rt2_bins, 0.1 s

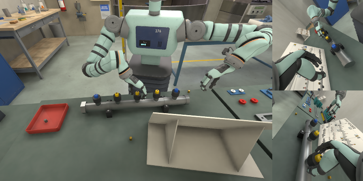R 413 -29 107, 0 0 -100, 29 96 0, 49, tips 12 9 104, 20 70 105, 5 70 105. L 395 279 189, 0 0 -100, -50 87 0, 25, tips 13 -21 105, 20 -58 106, 6 -58 106. Base. Camera 860 45 528, -75 -13 -65, -18 98 0

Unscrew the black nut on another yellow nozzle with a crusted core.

0 128 128 128 128 128 128 120 128 133 128 128 123 128 128 124 128 128 128 128 128 128 128 178 128 128 128 128 128 128 128 128 128 128 128 128
